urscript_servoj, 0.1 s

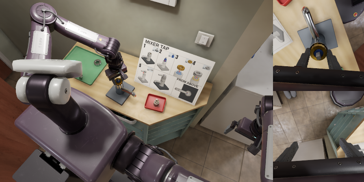R joints 3 118 -3 105 -81 27 106, 379 -484 326, 0 0 -100, 0 100 0, 110. L joints 111 38 -128 115 -61 5 -132, 421 167 146, 0 0 -100, -91 42 0, 43. Torso joints 848. Base. Camera 12 -248 1052, 39 28 -88, 54 -84 -2
servoj([0.0450, 2.0668, -0.0601, 1.8320, -1.4215, 0.4753, 1.8423]) # right
rq_move(0) # right
servoj([1.9363, 0.6592, -2.2258, 2.0053, -1.0689, 0.0833, -2.3022]) # left
rq_move(156) # left
set_torso([0.848])
set_base([0.000, 0.000, 0.0000])

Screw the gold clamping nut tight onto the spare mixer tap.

servoj([0.0462, 2.0669, -0.0610, 1.8317, -1.4222, 0.4760, 1.8413]) # right
servoj([1.9564, 0.6464, -2.2485, 2.0082, -1.0501, 0.0949, -2.6503]) # left
rq_move(182) # left
set_base([0.000, 0.000, -0.0004])
